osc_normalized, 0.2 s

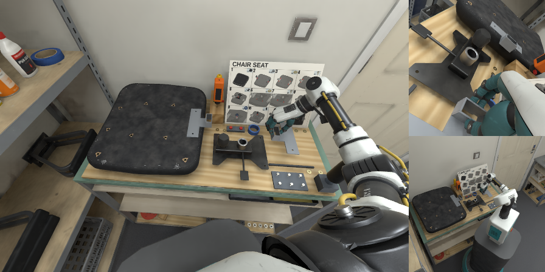R 419 -489 112, 0 0 -100, 41 91 0, 22, tips 15 28 124, 23 65 125, 6 65 125, -10 42 56, -22 42 51. Base. Head -20 50. Camera 72 -33 677, 59 -22 -78, -34 -94 0

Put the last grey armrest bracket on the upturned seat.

[-0.002, 0.002, 0.165, 0.000, 0.000, 0.000, 0.85, 0.000, 0.000, 0.000, 0.000, 0.000, 0.000, 0.000, 0.000, 0.000, 0.000, 0.000, 0.000, 0.000, 0.000, 0.000, 0.000, 0.000, 0.000, 0.000, 0.000]
